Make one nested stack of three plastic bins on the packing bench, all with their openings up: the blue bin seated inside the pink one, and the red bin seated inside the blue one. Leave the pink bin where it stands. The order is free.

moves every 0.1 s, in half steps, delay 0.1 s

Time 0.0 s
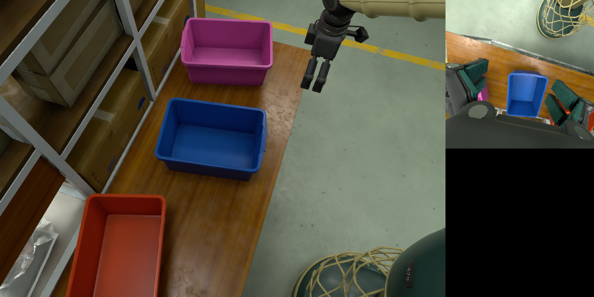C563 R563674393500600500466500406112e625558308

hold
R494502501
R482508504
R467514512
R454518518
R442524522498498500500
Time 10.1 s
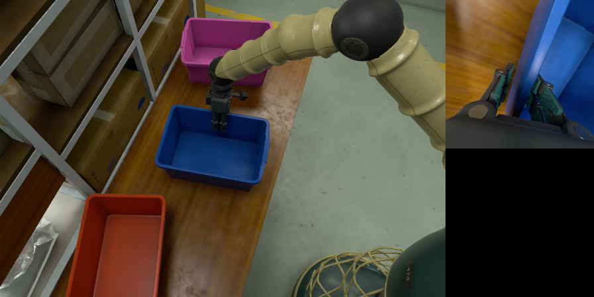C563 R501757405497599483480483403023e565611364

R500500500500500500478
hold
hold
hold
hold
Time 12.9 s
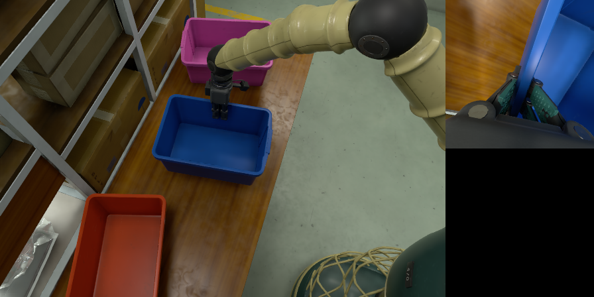C563 R501743406498599487480487403002e569602357

R502456500e509478481
R504446501500504500500e513474476
R511432507500512500500e523464479
R524424511498522498500e531458478
R532428516498530498500e531460476
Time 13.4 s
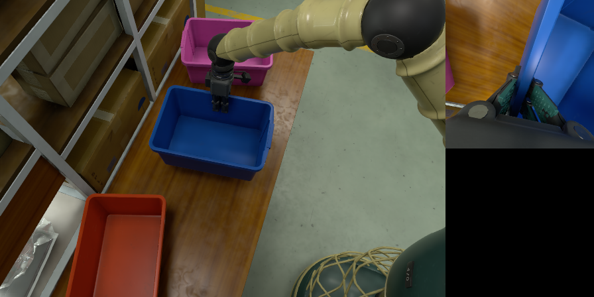C563 R503729407497599488474487404002e574593351

R534440516500532498500e529466476
R533452518500534498500
R532462514498534500500
R532468516498534500500
R532472514500532498500
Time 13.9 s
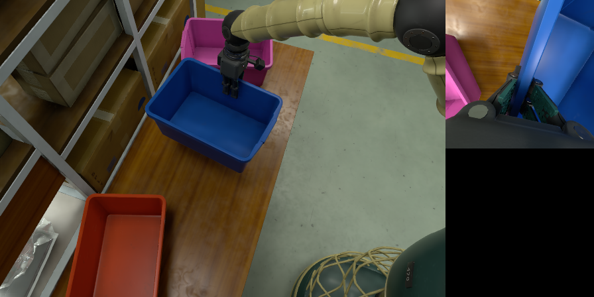C563 R512716411494599489445488417002e580586345

R530476512500534498500
R528480510498534500500
R526482511498534500500
R528484510498532500500
R523486507500532500500
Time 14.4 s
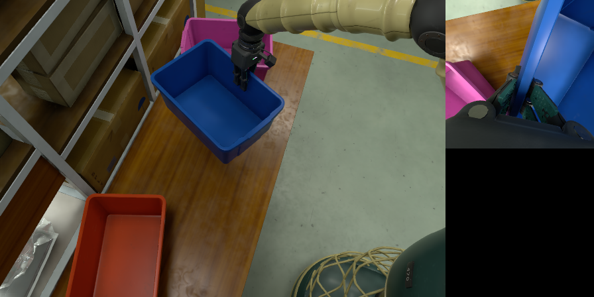C563 R520711415492599492421489440002e582583339

R521486507500534500500e496496470
R519488506500534500500
R519490508500534502500
R515490508498532502500
R515492508498532502500
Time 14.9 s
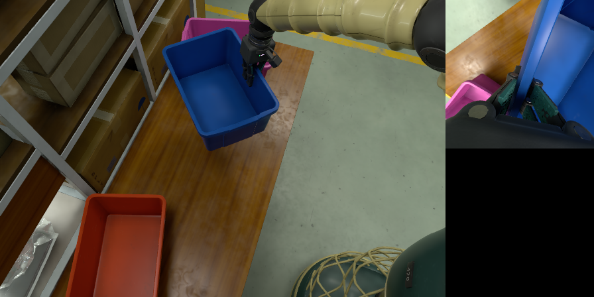C563 R525708417490599496406489468002e580583332

R513494506500532500500
R511492507500534500500
R507492505500534502500
R507494507500534502500
R503496510500534502500
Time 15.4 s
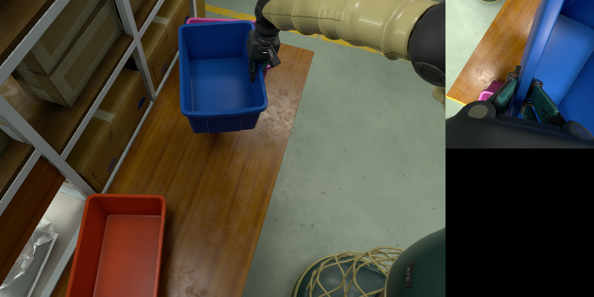C563 R528707419489599499401489500002e577585327

R501496510500532502500e477516477
R499496508500532502500e477518477
R497496508500534502500e479518483
R495496511500534502500e482516488
R496498513500534502500e492508499
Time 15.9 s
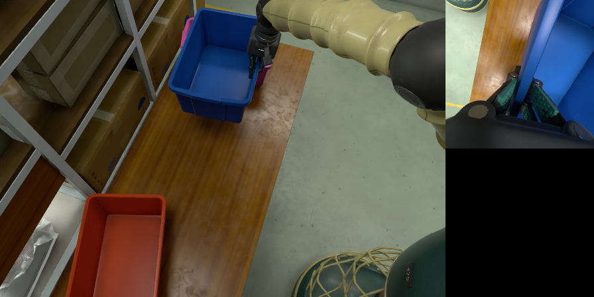C563 R528706422489599502406489532002e570590322

R492498513502534502500e501500508
R490498515502534502500e495506507
R490498515500532502500e484516500
R486500518500532502500e477524497
R485500520502534502500e476524499
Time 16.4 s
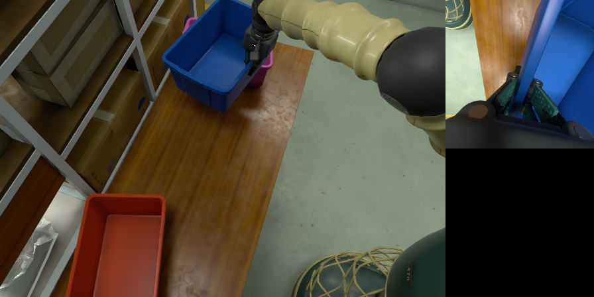C563 R526706426491599505421489561002e566594322

R483500522502534502500e485516508
R483498524502532502500e493510521
R483500526502532502500e489516520
R480500529502534502500e480526513
R476502530502534502500
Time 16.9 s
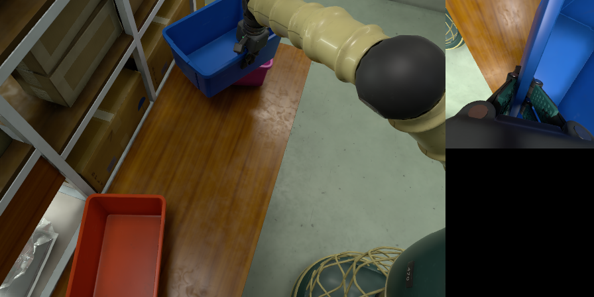C563 R521707433494599508445489583002e562600326

R474502534502534502500
R475502536503534504500
R475502540502532502500
R476504544502532502500
R474506548502534502500
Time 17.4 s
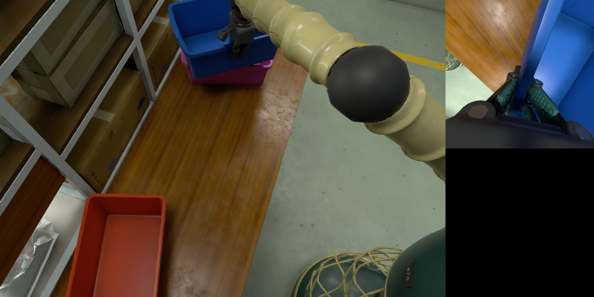C563 R514708443497599510475490596002e555610332

R473508552502534502500
R473510556502532502500
R475514554502528502500
R482516549502518502500
R491520540504508501500
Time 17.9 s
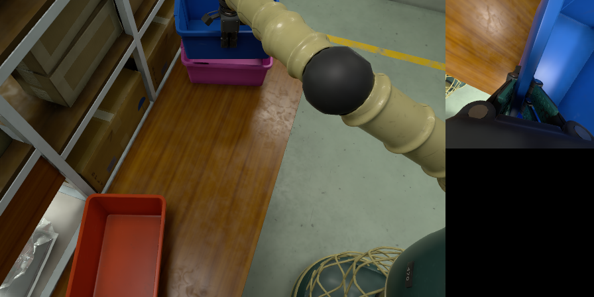C563 R507712457500599510504490599002e550622345

R497520525
R500514512e491520507
R500506502e492512499
Re496506497
hold
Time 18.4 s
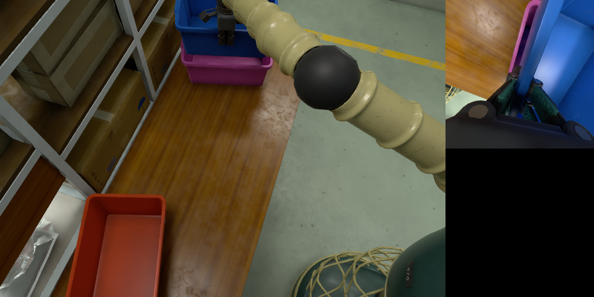C563 R507716462499599511506489599002e549626348

R502496500502502500500
hold
hold
R500504498504500499500
R502510498
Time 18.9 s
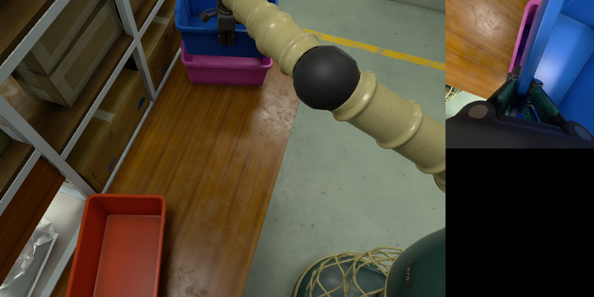C563 R507716463500599511507489599002e549626348

R502518498
R502524498502500498500
R504534497
R504540497504500497500
R502544498
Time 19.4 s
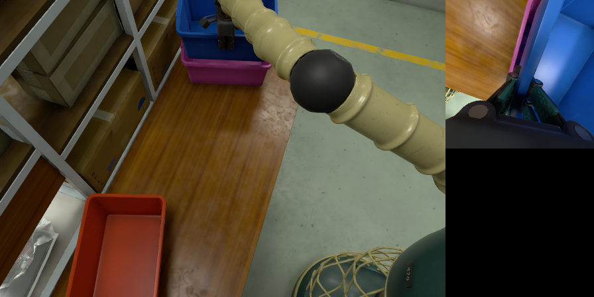C563 R507724462501599512507488599002e547630348

R500542498
R500540498
R500538498
R502532498
R500524498
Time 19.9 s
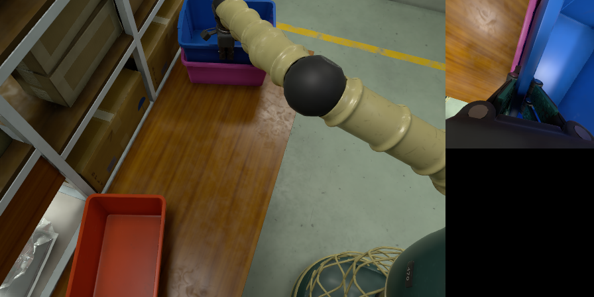C563 R507736462502599512507488599002e545635350

R500516498
R500510498e494512499
Re496506499
hold
R502496498
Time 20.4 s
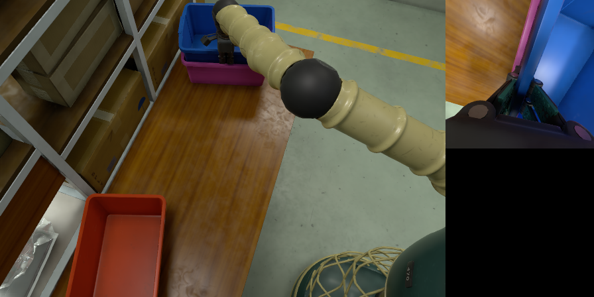C563 R507740462501599512507488599002e545637350

hold
R500498498500500500514
R500498500500500500510
hold
hold
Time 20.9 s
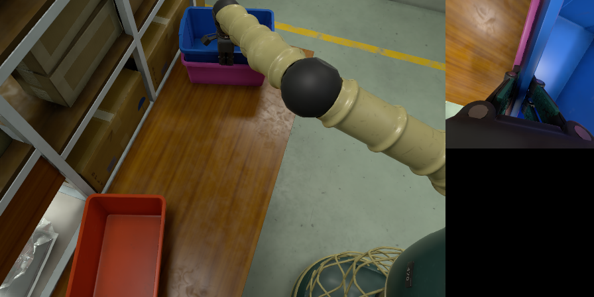C563 R507739462501599512507488599017e545636351

R500502498502500500513
hold
hold
hold
R500504500500500498518
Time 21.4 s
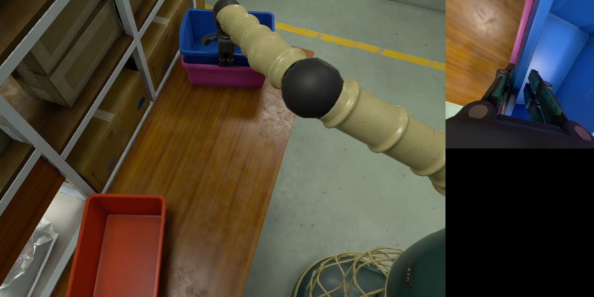C563 R507739462501599513507487599029e545636350

hold
hold
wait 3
R500504502
R501504506
R501504510
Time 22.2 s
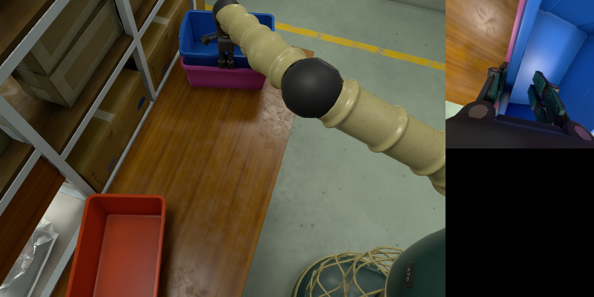C563 R507739462501599512507488599047e545637351

R502504514
R500504514
R502504514
R502504512
R501504508
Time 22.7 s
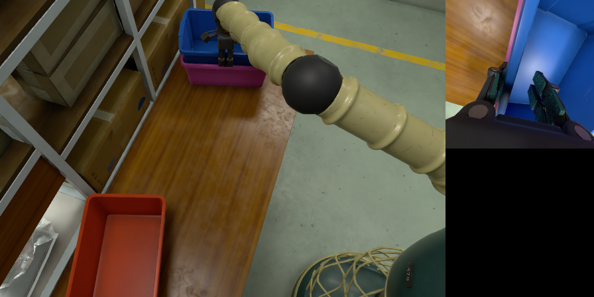C563 R507739466501599512507488599047e546637354

hold
hold
R500500502498502500500
R500498500492502499500
R499498496486500500500
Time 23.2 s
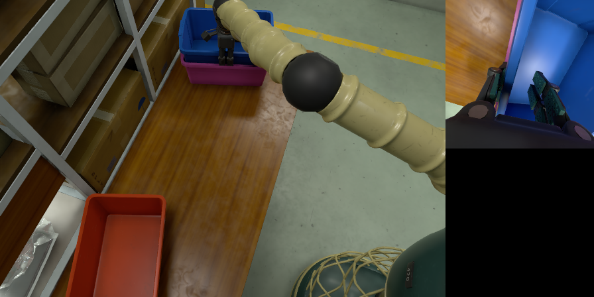C563 R507739466501600509507491599047e546638356

R501498492480500501500e513502535
R500496486474500501500e514506543
R500500484474500501500e516504544
R500500486478500503500e515502538
R500500488482500502500e512504529
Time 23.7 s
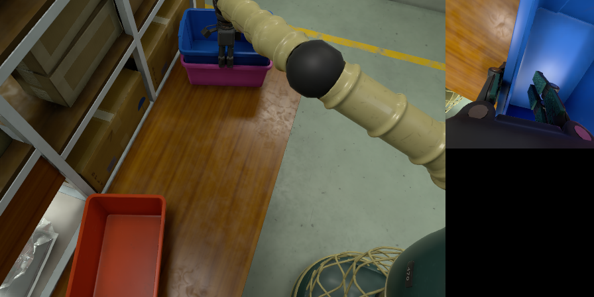C563 R507740463500599489507511599047e550639365

Re508500517
R499496496
hold
hold
R500496500498500500500
R500498502494500501500
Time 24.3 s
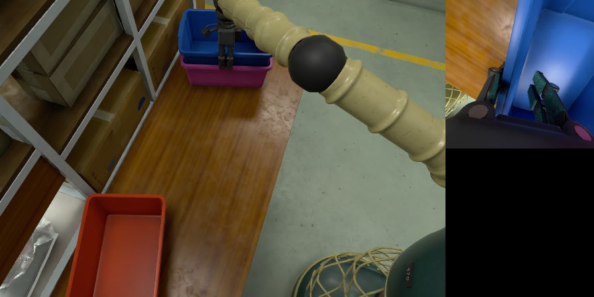C563 R507740462500599485507515599047e551639368

R501500504490500501500
R503500504486500502500
R500500502482500500500
R502500500480500501500
R502500498484502500500
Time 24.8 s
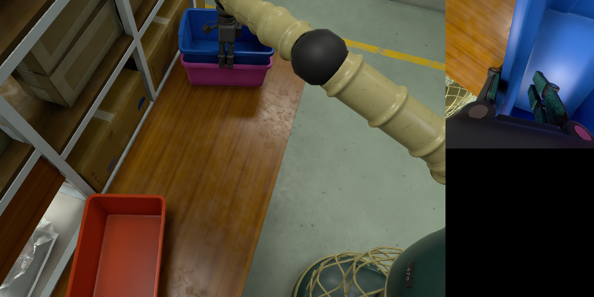C563 R507740463499596473507527596047e555642377

R501500496488502502500
R499498496492500501500
hold
hold
R502500498
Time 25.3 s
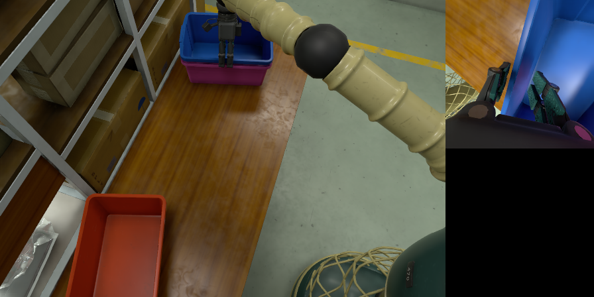C563 R507740463498594466507534594047e556644380

R502498498
R500484498
R500470500
R500450498500498500500
R499436492502496502503
